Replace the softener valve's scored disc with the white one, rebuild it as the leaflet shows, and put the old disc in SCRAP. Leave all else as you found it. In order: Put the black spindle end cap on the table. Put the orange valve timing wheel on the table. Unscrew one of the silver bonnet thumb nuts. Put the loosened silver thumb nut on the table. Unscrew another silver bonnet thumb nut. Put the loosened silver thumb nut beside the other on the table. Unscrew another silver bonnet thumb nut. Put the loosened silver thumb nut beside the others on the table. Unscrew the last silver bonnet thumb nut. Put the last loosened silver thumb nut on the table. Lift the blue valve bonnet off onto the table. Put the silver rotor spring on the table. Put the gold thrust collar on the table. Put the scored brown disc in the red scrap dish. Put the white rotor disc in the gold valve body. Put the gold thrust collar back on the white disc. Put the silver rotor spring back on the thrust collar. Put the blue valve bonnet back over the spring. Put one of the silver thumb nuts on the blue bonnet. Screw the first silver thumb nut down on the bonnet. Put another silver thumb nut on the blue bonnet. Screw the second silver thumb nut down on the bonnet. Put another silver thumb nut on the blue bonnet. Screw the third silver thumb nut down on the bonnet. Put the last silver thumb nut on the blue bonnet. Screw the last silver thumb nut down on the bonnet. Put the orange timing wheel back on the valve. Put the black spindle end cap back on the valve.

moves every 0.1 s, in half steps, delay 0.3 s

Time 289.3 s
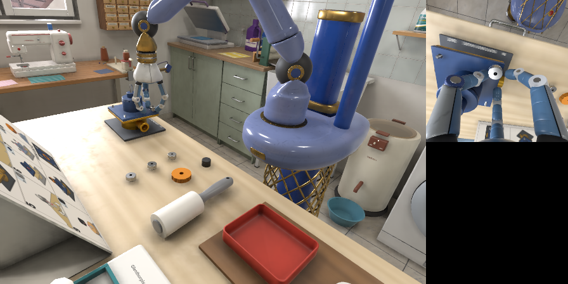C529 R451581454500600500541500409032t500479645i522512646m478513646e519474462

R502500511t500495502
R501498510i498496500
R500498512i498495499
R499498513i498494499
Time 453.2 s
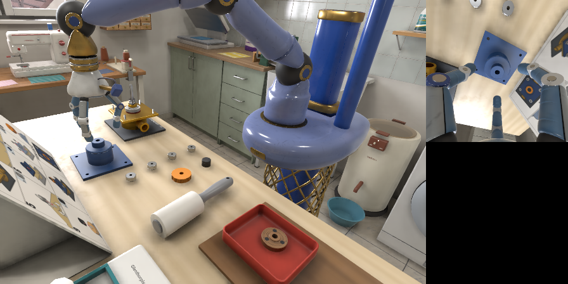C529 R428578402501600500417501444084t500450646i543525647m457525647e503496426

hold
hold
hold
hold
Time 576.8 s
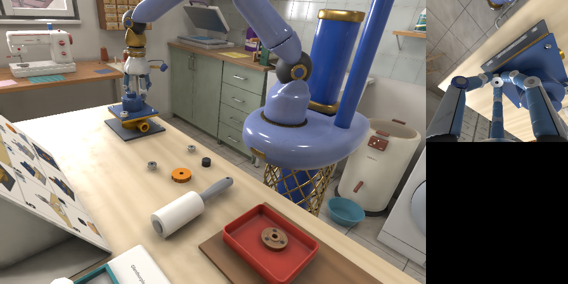C529 R438581477500600500453500412018t500483646i514508646m486511647e508481458

R500500500t500498500i501501500m498500500
Rt500497500i501501500m498500500
Rt500494500i504503500m494502500
Rt500494500i505504500m493501499
Rm495501499
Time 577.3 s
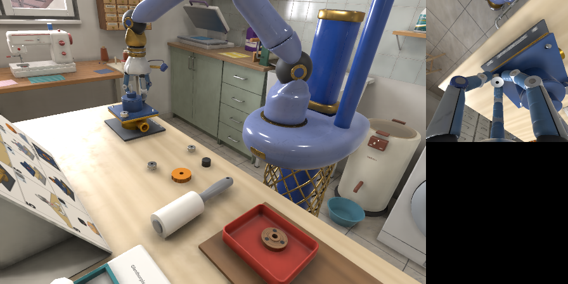C529 R438581477500600500453500412023t500481646i517509646m484513647e508481458

Rt500498500m498500500
hold
hold
R500494500m500499500
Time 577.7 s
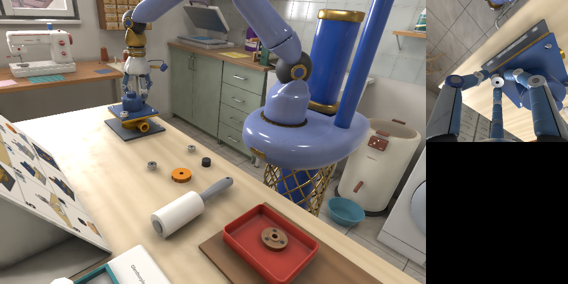C529 R438581477500600500453500412035t500475646i522512646m478514646e508481458

R500490500
R500480500
R500470500
R500460500
R500450500
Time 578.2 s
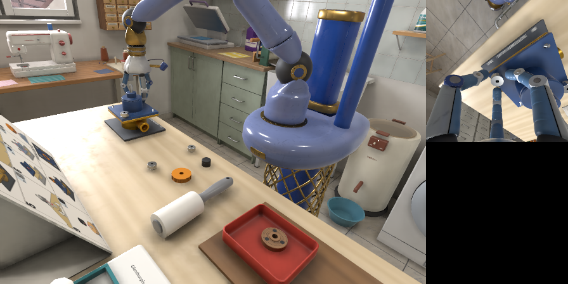C529 R438580477500600500453500412036t500474646i522513646m477513647e509481458

R500438500
R502428497
R505426484
R510432469
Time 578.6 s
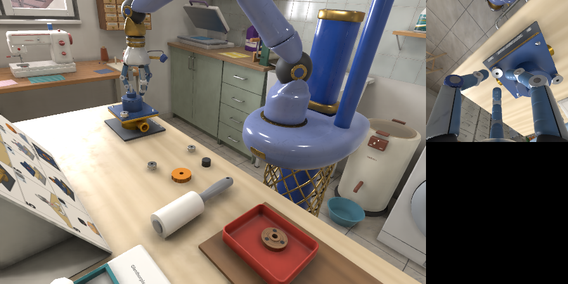C529 R438570477500600500453500412036t500474646i522513646m477513647e512478458

R518458445
R526486424
R530498415500498500500
R528500414498496499500
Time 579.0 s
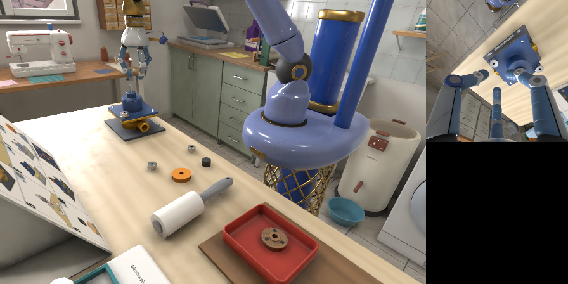C529 R439556472499600501453500412036t500474646i522513646m477513647e518473456

R528502414499496497500
R529502412501496498500
R529504412500496500500
R529508412498496499500
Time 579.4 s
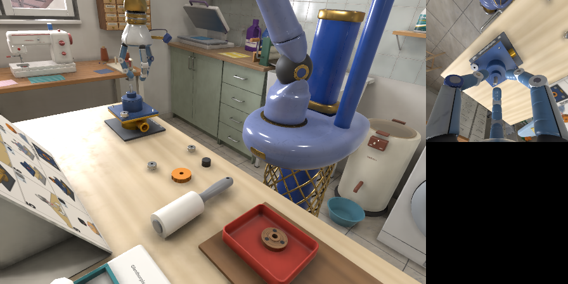C529 R445555454499600500454500411036t500474646i522513646m477513647e525470450

R528516414498496499500
R526524417498496499500
R528534423498496499500
R526542424500496500500
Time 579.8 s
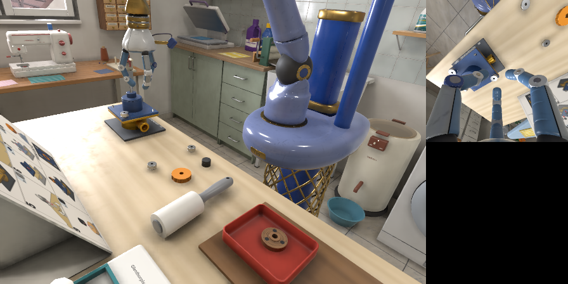C529 R452557433500600501457500410036t500474646i522513646m477513647e529468445

R524550428500496500500
R522554431498496499500
R521556433498496499500
R522554436500496500500
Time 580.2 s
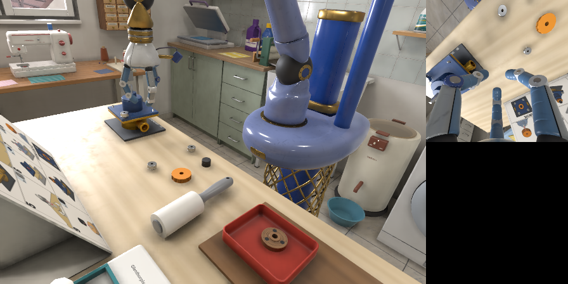C529 R457565418500600501459501409036t500474646i522513646m477513647e528469439

R521552440500496500500
R520550446499496502500
R515550462
R509548478
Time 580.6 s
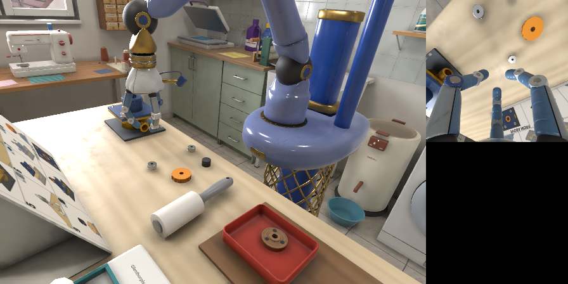C529 R462577404500600501462501407036t500474646i522513646m477513647e525473432

R502540489
R500532496
R501522498
R502514501
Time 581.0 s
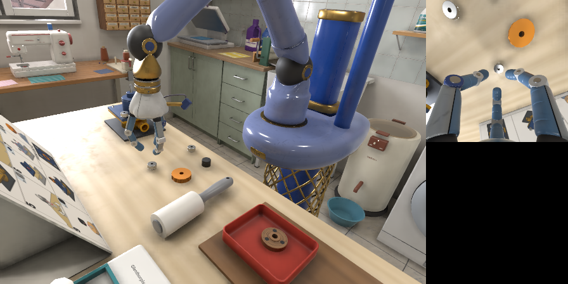C529 R464587397500600501463501407036t500474646i522513646m477513647e522477427

R500506500
hold
hold
hold
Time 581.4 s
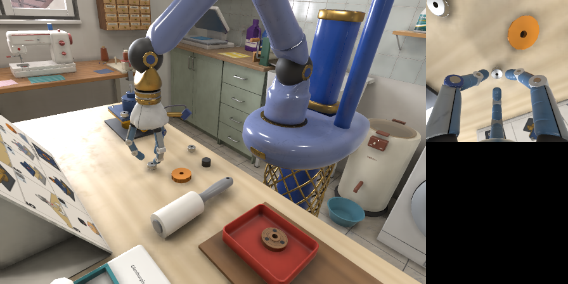C529 R464592396500600501463501407036t500474646i522513646m477513647e521478427

hold
R499504502
R499508502
R497514501
R498518499
R498520499
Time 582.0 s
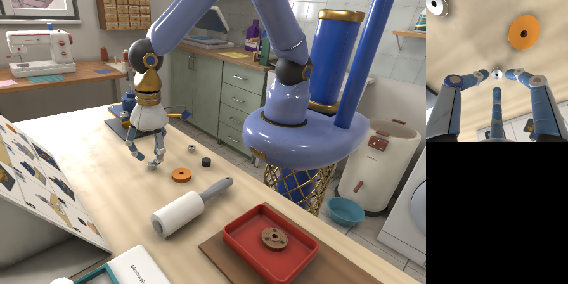C529 R464592397500600501463500407036t500474646i522513646m477513647e520479426

R500518500
R502514501
R502510501
R500506500
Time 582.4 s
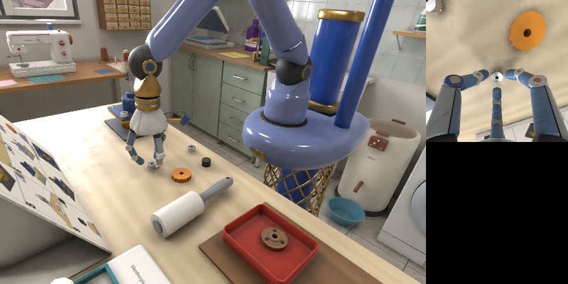C529 R464597396500600501463500407036t500474646i522513646m477513647e518481425

hold
hold
hold
Rt500505500i496498500m505497500
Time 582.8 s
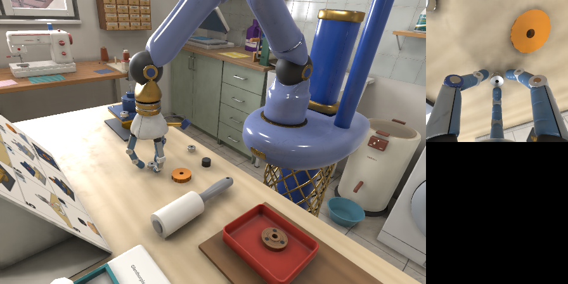C529 R464598396500600501463500407036t500474646i522513646m477513647e518481425

hold
Ri496498500
Rt500505500i496498500m505497500
Ri496498500m505497500
Rt500505500i496498500m505497500
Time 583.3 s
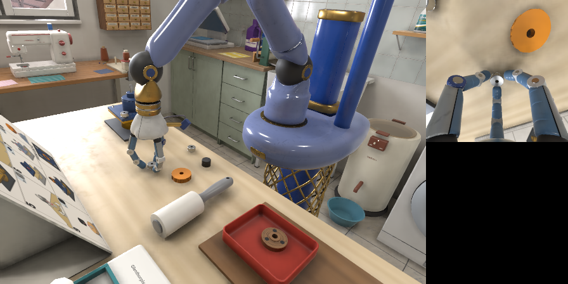C529 R464598396500600501463500407027t500479646i519511646m482511647e518481425

Rt500501500i499499500m502499499
Rt500505498i494496497m507496496
Rt500510495i488493493m513493492
Rt500512493i485491491m515491491
Rt500512494
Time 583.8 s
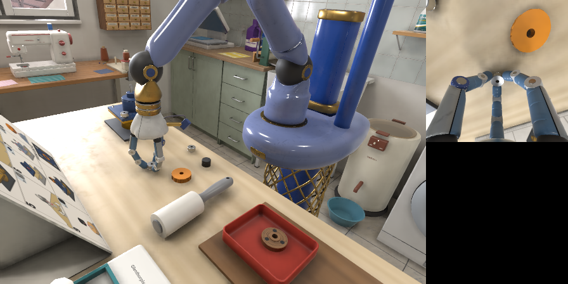C529 R464598396500600501463500407022t500481647i517510647m484509647e518481425

hold
Rt500511495i487491493m514493493
hold
hold
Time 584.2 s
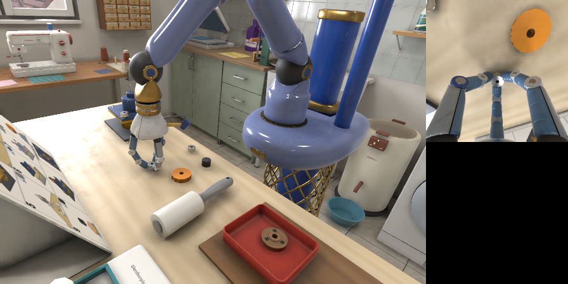C529 R464598396500600501463500407019t500483646i515510646m485508646e518481425

R500496500
R500490500
R500482500
R500472500
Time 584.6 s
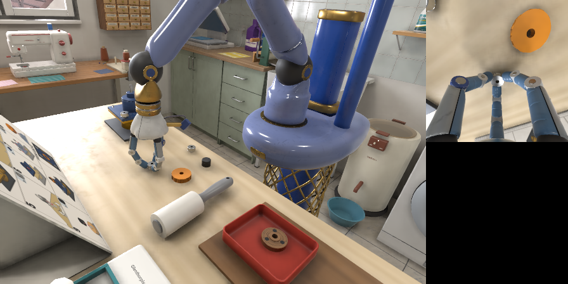C529 R464598396500600501463500407019t500483646i515510646m486508646e518481425

R500462500
R499452502499500497500
R494444506
R488438516500498500500
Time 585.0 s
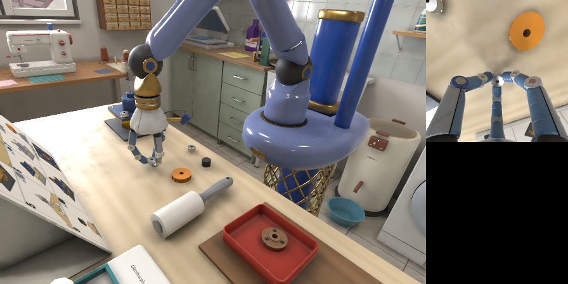C529 R464591396500600500463500407019t500483646i515510646m486508646e520479426

R478438531i487490493
R469444545500496500500
R461452554501496498500
R459458557501496498500
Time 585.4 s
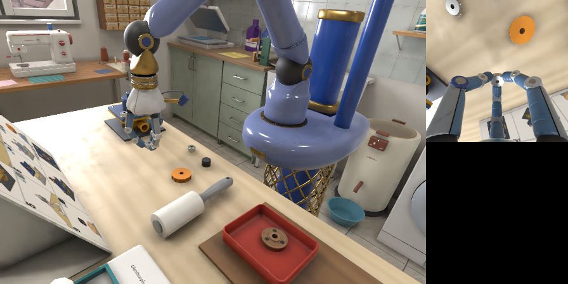C529 R462580400500600500464500407019t500483646i516510646m486508646e524474431

R456462558500496500500
R456462558500494500500
R455462559
R455462559502496501500
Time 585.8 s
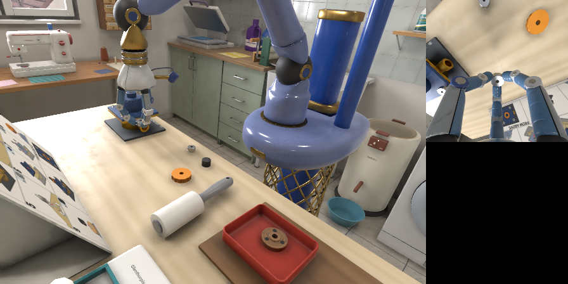C529 R452569413501600500468500405019t500483646i516509646m486508646e522473437

R456464562502496501500
R456470562500496500500e481510514
R455476564500496500500
R453480563500494500500
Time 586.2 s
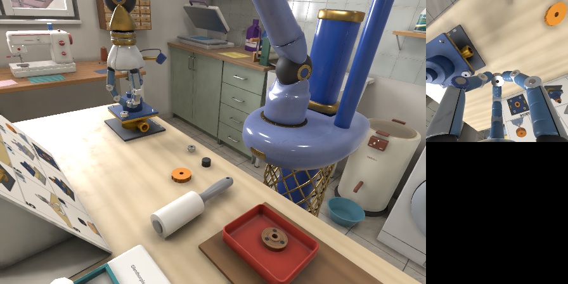C529 R444562425500600501470501404019t500483646i516509646m486508646e519474442

R454488565500494500500
R453492567i486490492m513493493
R451496566502496501500
R451500566
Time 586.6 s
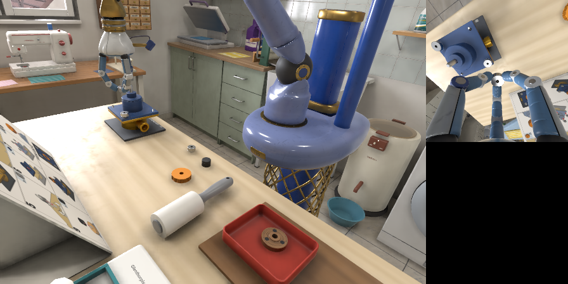C529 R433558441501600500474500403019t500483646i516509646m486508646e513478446

R451502566
R453508563499500502500
R466526547
R479546529
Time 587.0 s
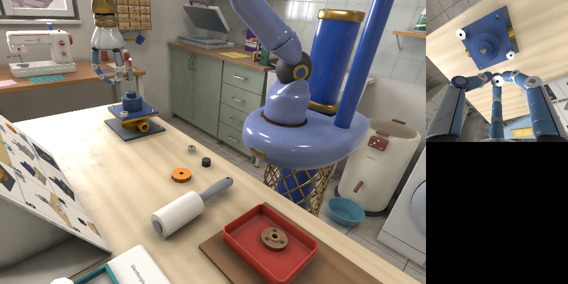C529 R423558453501600501476501403019t500483646i516509646m486508646e504486452

R489552514
R497550505
R502540501
R501530498
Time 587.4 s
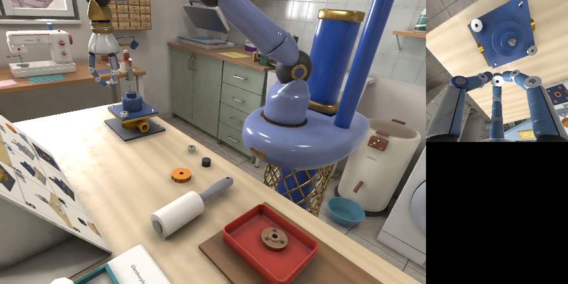C529 R418567461501600500476500403019t500483646i516509646m486508646e498493455

R501520498
R500512500
hold
hold
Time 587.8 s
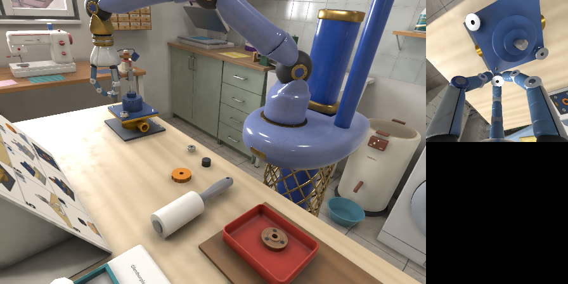C529 R418573461501600500476500403019t500483646i516509646m486508646e497494455

hold
Ri486489491m512493494
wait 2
R502500501
R502502504
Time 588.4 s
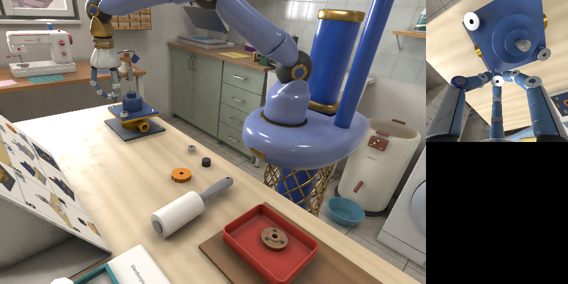C529 R418574461500600500476500403019t500483646i516509646m486508646e497494455

R502506504
R502508501
R500510500
R500512500
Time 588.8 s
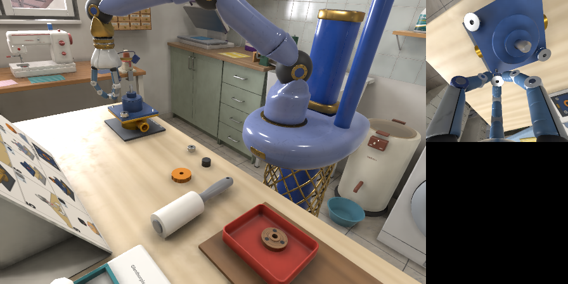C529 R418574461500600500476500403019t500483646i516509646m486508646e497494455

R500512500
R500510500
R500508500
R502508501
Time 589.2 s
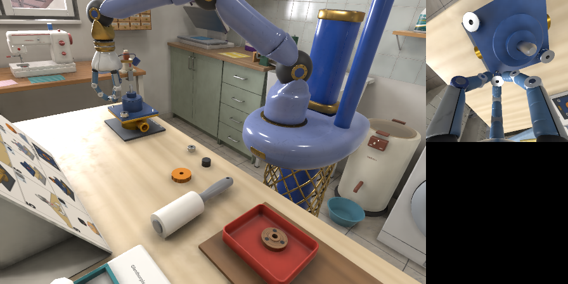C529 R418577461500600500476500403019t500483646i516509646m486508646e497494455

R502506501
R500504500
hold
R500502500
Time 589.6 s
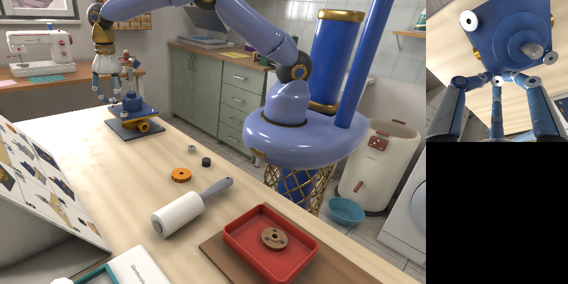C529 R418579461501600500476500403019t500483646i516509646m486508646e497495455

R500502500
R500502500
R500502500
hold
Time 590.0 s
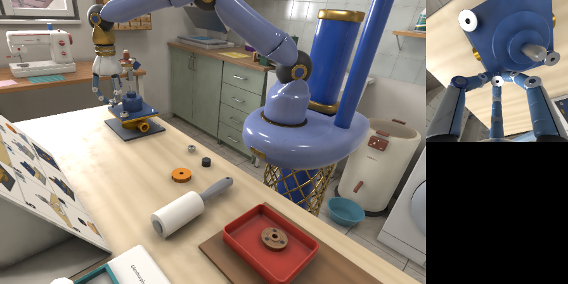C529 R418579461500600500476500403019t500483646i516509646m486508646e496495455

R500502500
R502504501
hold
R502502501
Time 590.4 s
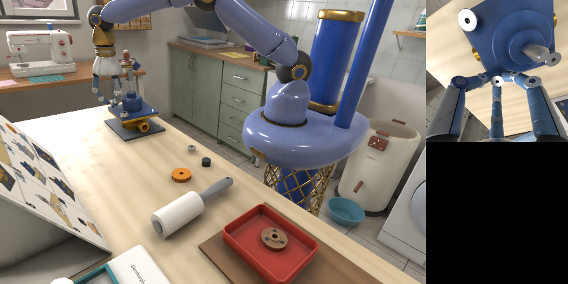C529 R418580461500600500476500403019t500483646i516509646m486508646e496495455

R502502501
R500498500
R502496501
hold
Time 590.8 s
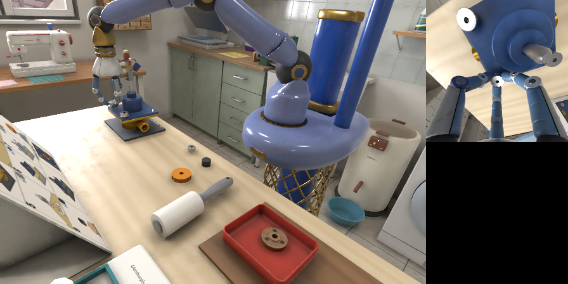C529 R418580461500600500476500403019t500483646i516509646m485508646e496495455

hold
hold
hold
R502500501500514500500
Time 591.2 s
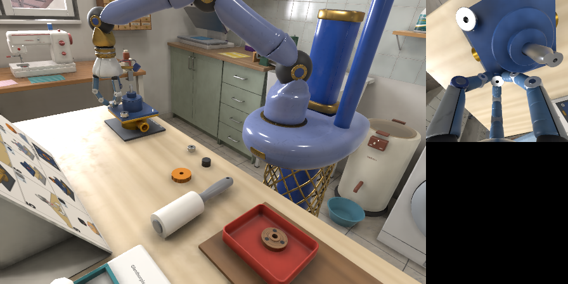C529 R418580461500600500476500403019t500483646i516509646m485508646e496495455

R502500501500530500500
R502500501500536500500
R502500501500536500500
R502500501500536500500
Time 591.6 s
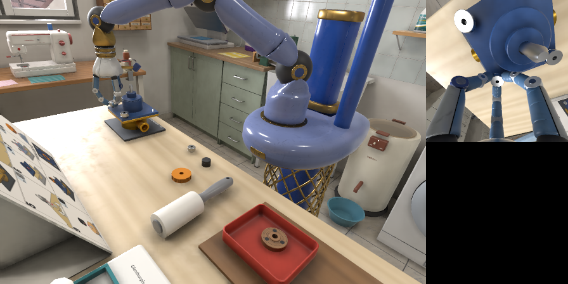C529 R418580461500600500466500406019t500483646i516509646m485508646e496495455

R502500501501536498500
R502500501501536498500
R502500501500536500500
R502498501500534500500
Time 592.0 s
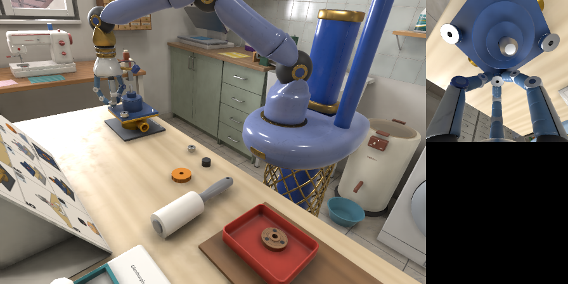C529 R418580461501600500442500418019t500483646i516509646m485508646e496496453

R502498501500534500500
R502500501500536500500
R502498501500534500500
R502498501500522500500
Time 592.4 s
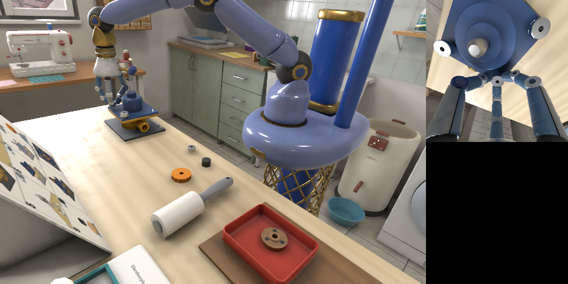C529 R418580461501600500423501436019t500483646i516509646m486508646e496496452

hold
hold
hold
hold
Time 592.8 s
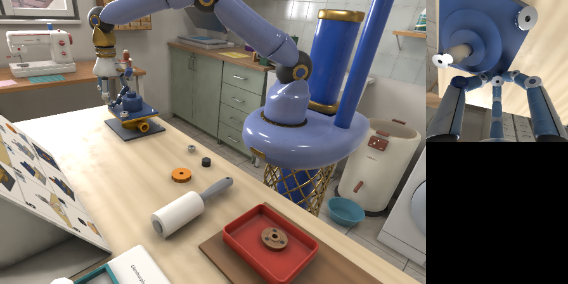C529 R418580461501600500414501449019t500483646i516509646m486508646e496496451

R502500501t500506497i493494496m506496497
Rt500499500i499500500m501500500
Ri501500500m499500500
Rt500498500i501500500m499501500
Rt500498500i501500500m498501500
Rt500497500i502501500m498501500
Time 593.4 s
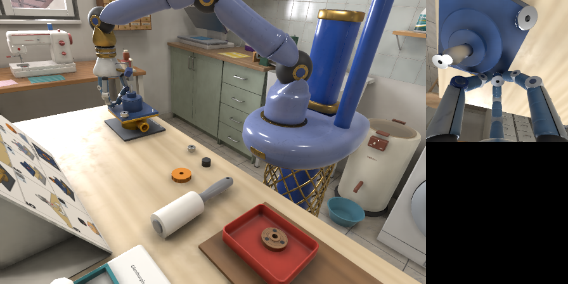C529 R418580461501600500414501449022t500481646i517511646m485509647e496496451

Rt500497500i503501499m497501499
hold
Ri501500500m497501500
Rt500499500
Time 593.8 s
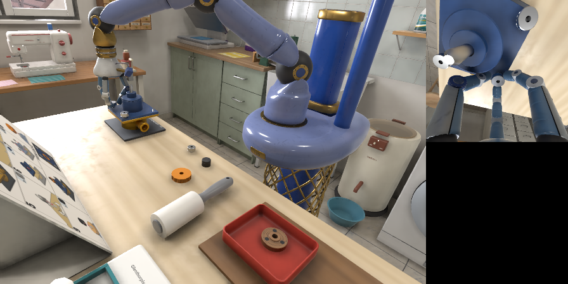C529 R419580462501600500414501449027t500478646i519512646m482510647e496496451

Ri500500501
Rt500499500m499501500
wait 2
R501500498500484500500
R501500498500470500500
R500500500500464500500
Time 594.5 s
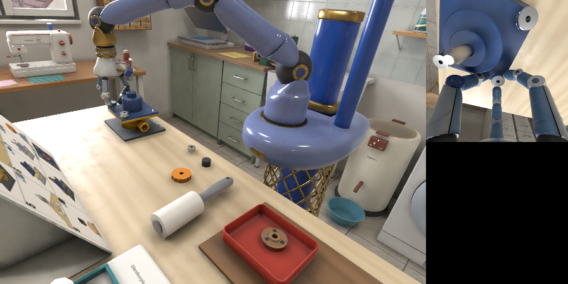C529 R419580461501600500414501449031t500477646i520512647m479512646e496496451

R498498499500462500500
R498498499500462500500
R501500498500462500500
R501500498500462500500
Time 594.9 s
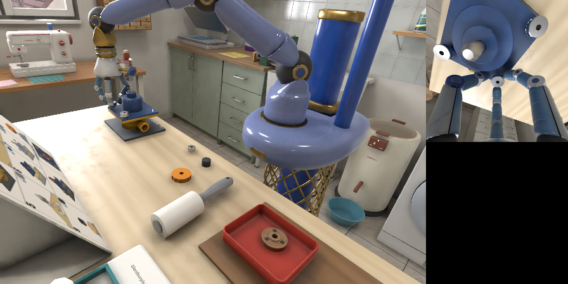C529 R418580461501600500429501429031t500477646i520512647m479512646e496496453

R501500498500464500500
R500500500500464500500
R500500500500464500500
R500500500500464500500
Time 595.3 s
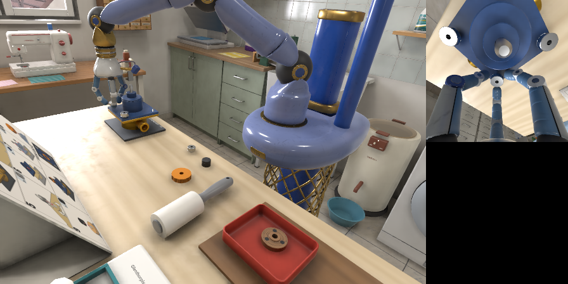C529 R419580461500600500451501413031t500477646i520512647m479512646e496495454

R500500500500466500500
R500500500500478500500
hold
hold
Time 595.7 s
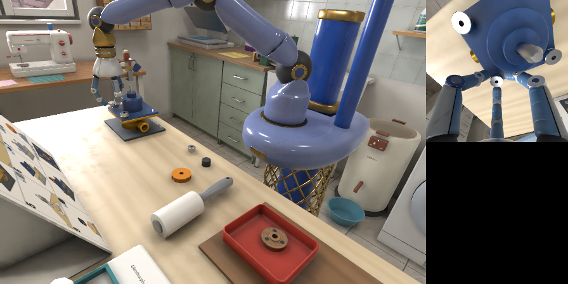C529 R419580461500600501476501403031t500477646i520512647m479512646e496495456

hold
Rt500504500i496497500m504498500
hold
Rt500504500i496497500m504498500
Rt500504500i495497500m504498500
